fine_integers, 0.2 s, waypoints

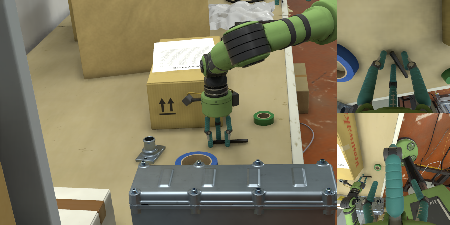R 413 10 311, 0 0 -100, 0 -100 0, 102. L 314 416 12, 0 0 -100, 76 -66 0, 40. Camera -765 1335 770, 74 -52 -42, -60 -79 -9
41266,952,31086,31415,-3,3,10192,31392,41589,1243,28549,13025,37,4000

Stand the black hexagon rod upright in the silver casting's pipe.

41310,1004,31065,31408,-6,-2,10200,31381,41624,1096,28482,13162,43,1302
